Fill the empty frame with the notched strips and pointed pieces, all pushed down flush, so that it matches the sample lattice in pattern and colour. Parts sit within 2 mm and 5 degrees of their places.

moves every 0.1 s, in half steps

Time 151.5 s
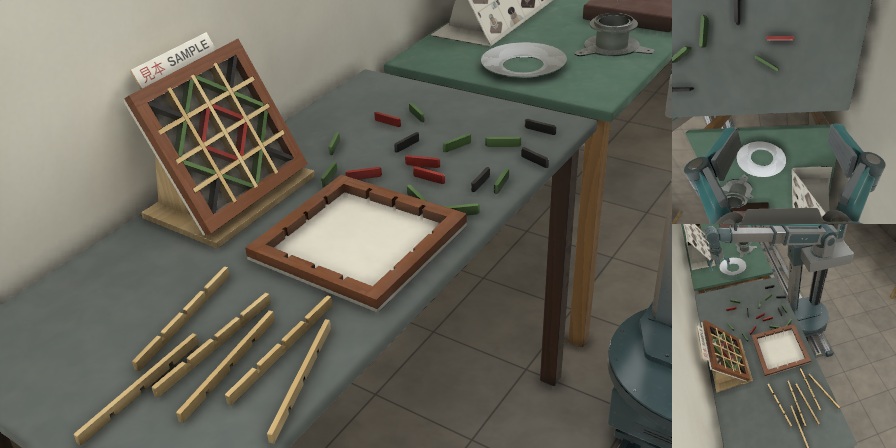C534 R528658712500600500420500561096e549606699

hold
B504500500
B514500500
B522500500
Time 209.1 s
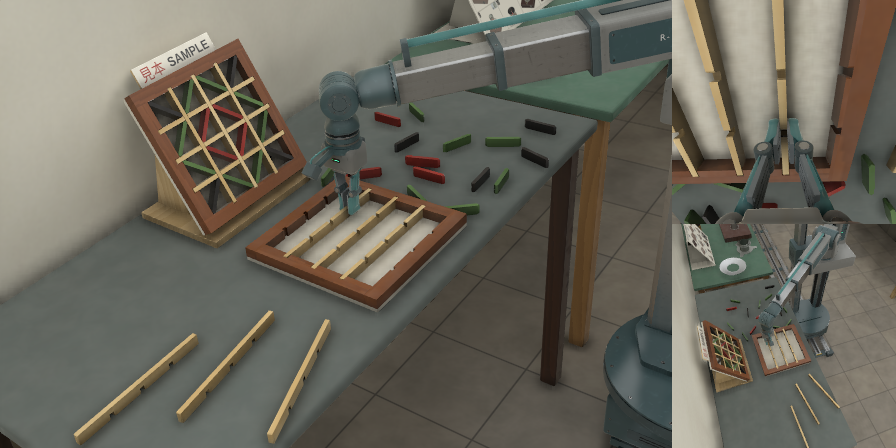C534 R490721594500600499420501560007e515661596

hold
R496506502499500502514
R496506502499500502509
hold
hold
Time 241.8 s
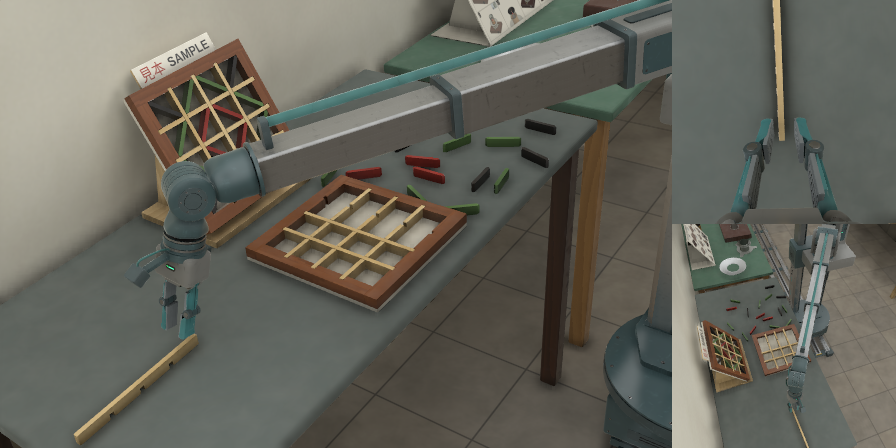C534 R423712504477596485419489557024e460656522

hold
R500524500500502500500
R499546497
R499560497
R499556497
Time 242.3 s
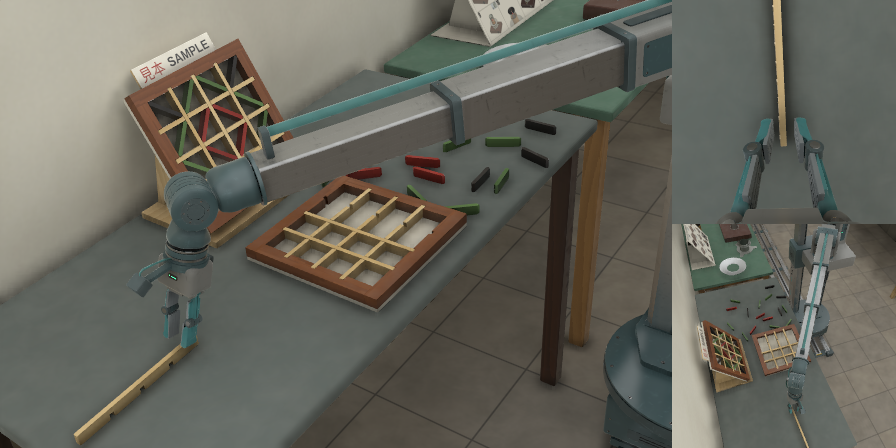C534 R423718504477596485419489558024e460661521

R501536498
R501520498
hold
R500502500500500500476
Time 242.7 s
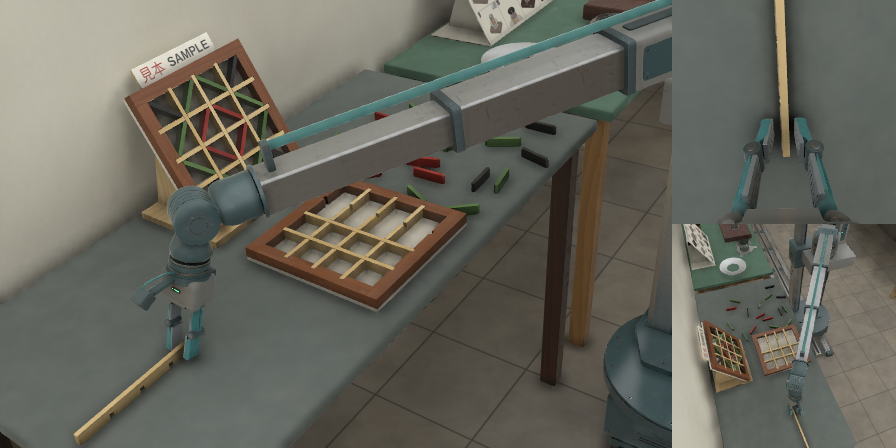C534 R423723504477596485419489558025e460665521

hold
hold
hold
hold
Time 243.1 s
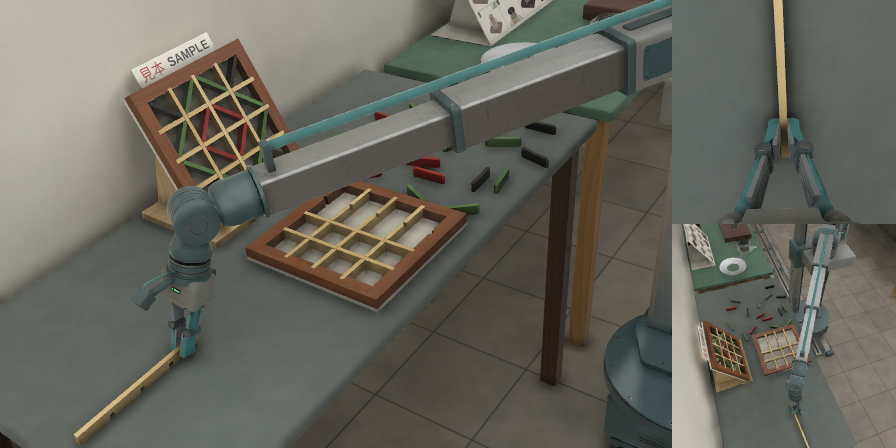C534 R423723504477596485419489558008e460665521

hold
hold
hold
R500478500
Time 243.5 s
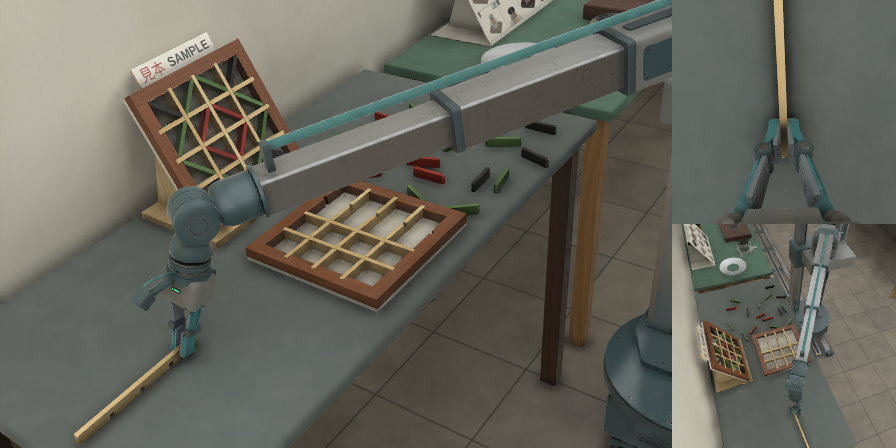C534 R423723504477596485419489558007e460665521

R502454504
R514426522500492500500
R530416548498482499500
R550434583499468497500
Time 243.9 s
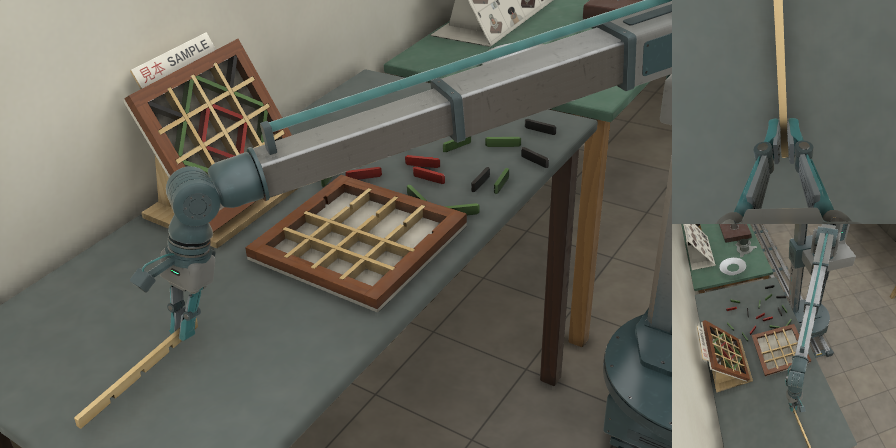C534 R425714506477596484417490555007e461657524

R565458610499458497500
R578484631501448496500
R582494639501440496500
R585496638502434494500
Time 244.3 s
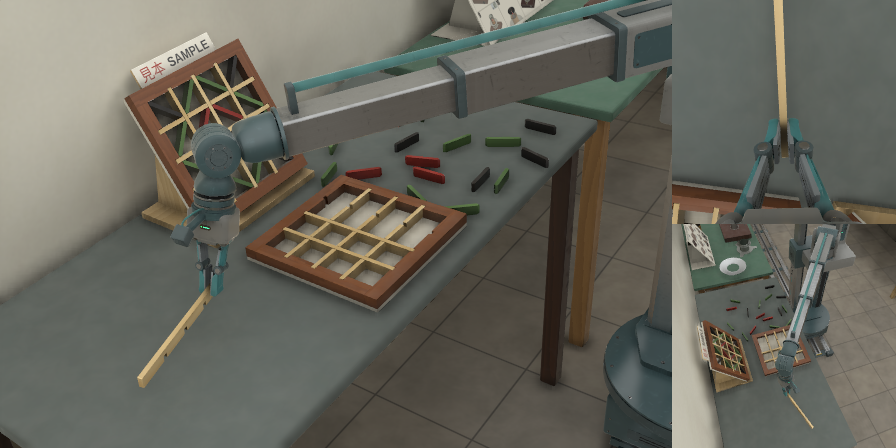C534 R436708526484596479406491531007e469652544

R587496635502430494500
R587500635502426494500
R587502638502424494500
R589504639503424495500
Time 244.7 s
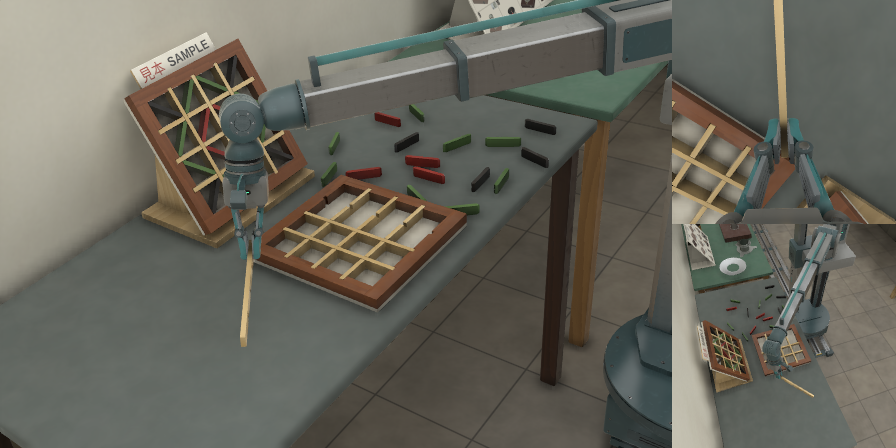C534 R450708548496597476401494492007e477651566

R591504640506424495500
R590500637506426495500
R588498633505428496500
R587498635505432496500
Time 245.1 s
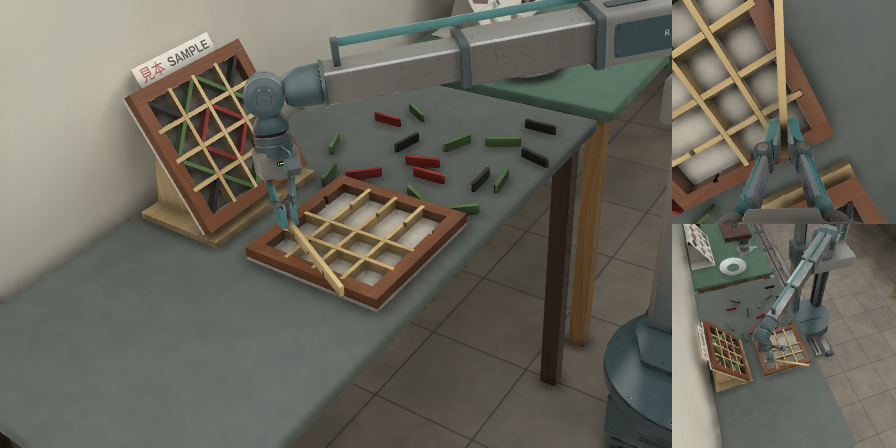C534 R465708570508598479412497452007e486651584

R584500635505438496500
R577504628504448498500
R566508613504458498500
R548514589503470499500
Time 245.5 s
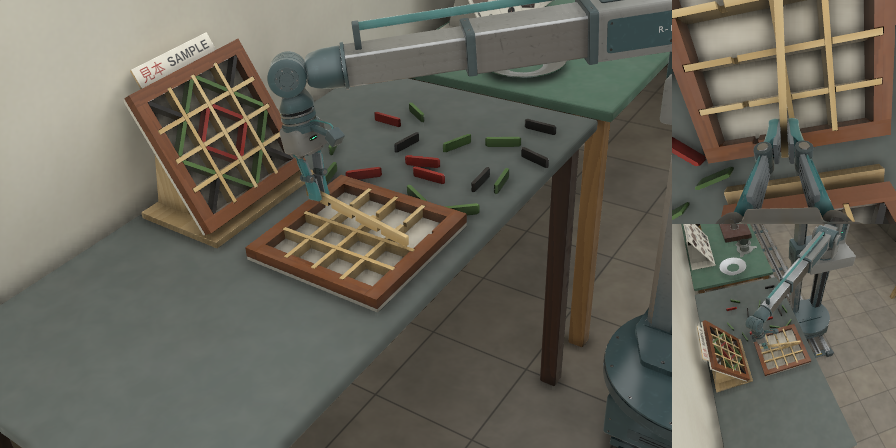C534 R478709591515598485432499427007e495651600

R535518563503480499500
R520516538503488499500
hold
hold
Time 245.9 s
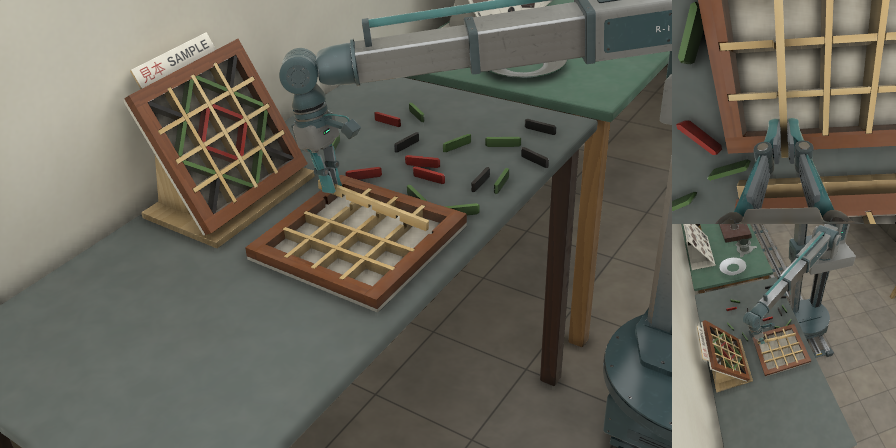C534 R483711599516598488439500421007e498653606

hold
hold
R503500499
R506500499498500499500
R506506499
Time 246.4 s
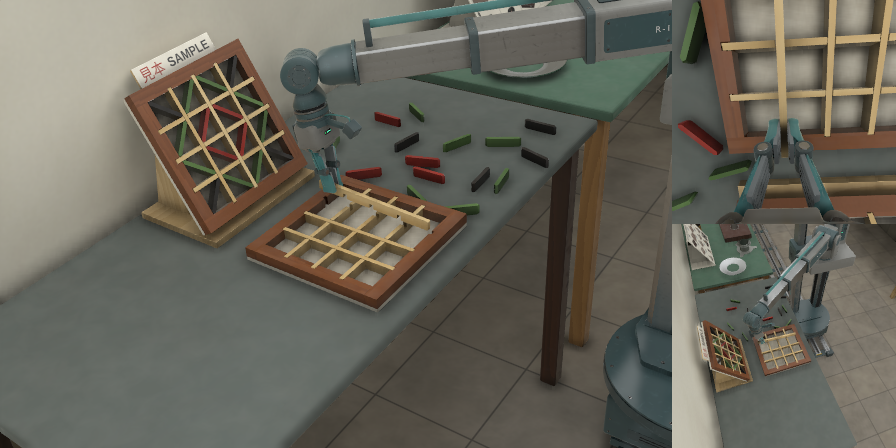C534 R483711599516598488439500421007e499653606

R506514499
R503516499
R502514501500498500500
hold
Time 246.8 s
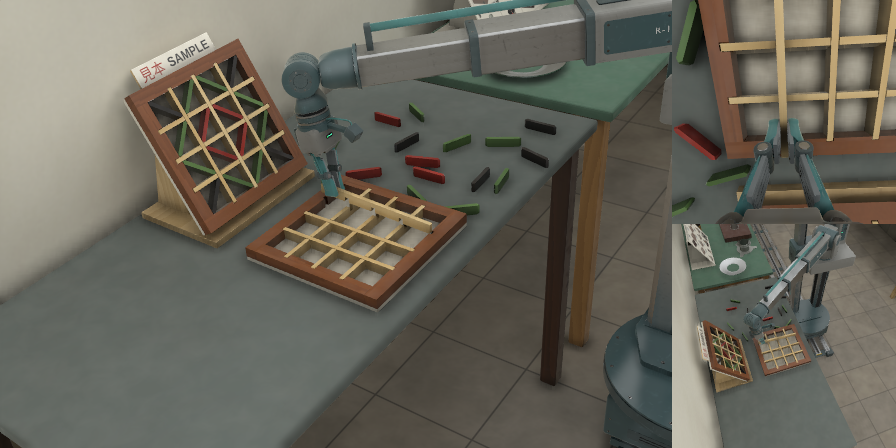C534 R484713599517598487439500421007e499655606

R499504502500496500500
R499502502502494501500
R500502500
R500506500502498501500
